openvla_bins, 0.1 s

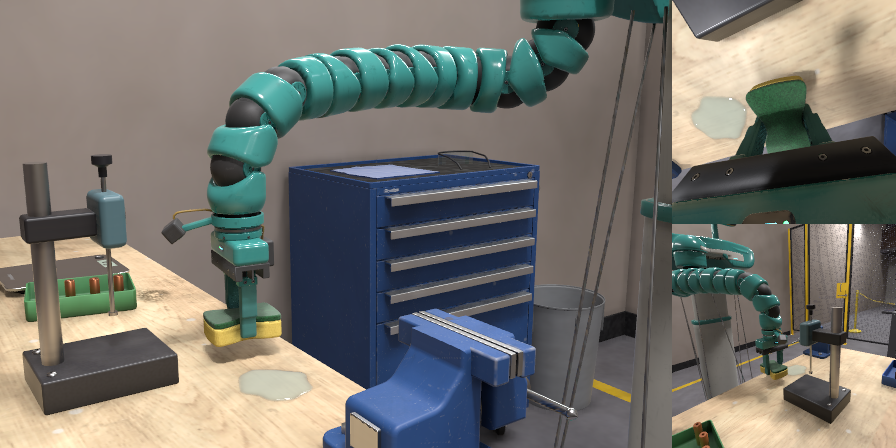R -130 134 985, 1 98 19, -43 -17 89, 47. Camera 371, -1 -98 -20

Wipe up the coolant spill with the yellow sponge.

131 133 126 127 123 127 92
